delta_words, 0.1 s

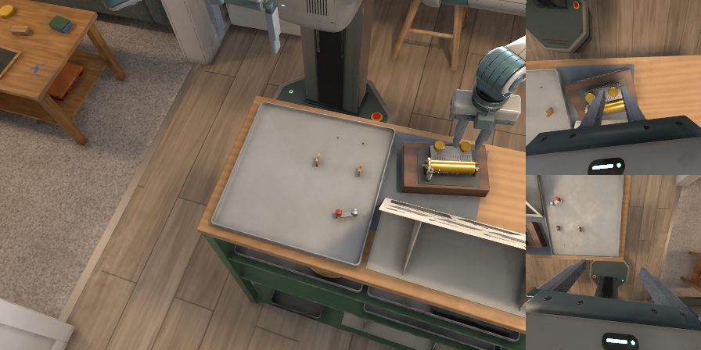R -141 769 764, 0 100 0, -90 0 43, 128. L 353 998 588, 0 100 0, 97 0 -23, 38. Camera 1955, -12 87 47, 99 14 0

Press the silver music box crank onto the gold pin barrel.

R right 0 L left 14 up 18 away 2 ccw 5
